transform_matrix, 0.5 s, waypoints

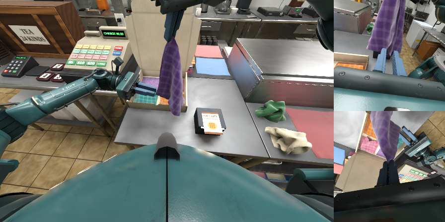R 441 -8 392, 35 20 -92, -61 79 -6, 2. L 435 57 200, -22 -97 -14, -98 22 -1, 16. Base. Head 0 52. Camera 104 0 498, 62 0 -79, 0 -100 0
right matrix: -0.708 -0.615 0.346 0.441 -0.583 0.786 0.203 -0.008 -0.397 -0.058 -0.916 0.392; gripper: 0.002
left matrix: -0.038 -0.975 -0.217 0.435 -0.132 0.220 -0.966 0.057 0.990 -0.008 -0.137 0.200; gripper: 0.016
base: 0.000 0.000 0.000
head: 0.001 0.908

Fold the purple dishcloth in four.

right matrix: -0.708 -0.616 0.346 0.441 -0.584 0.786 0.203 -0.008 -0.397 -0.059 -0.916 0.392; gripper: 0.000
left matrix: -0.038 -0.976 -0.216 0.435 -0.133 0.219 -0.967 0.057 0.990 -0.008 -0.138 0.200
head: -0.002 0.906
